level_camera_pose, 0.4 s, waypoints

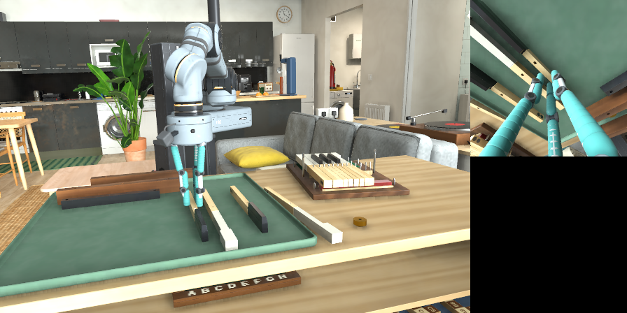R -106 268 779, 0 100 0, -97 0 -25, 20. Base. Camera 303, -1 21 98, 100 4 0
R473567445500600500403500475020 B500500500

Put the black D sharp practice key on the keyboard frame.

R474561445500600500403500475011
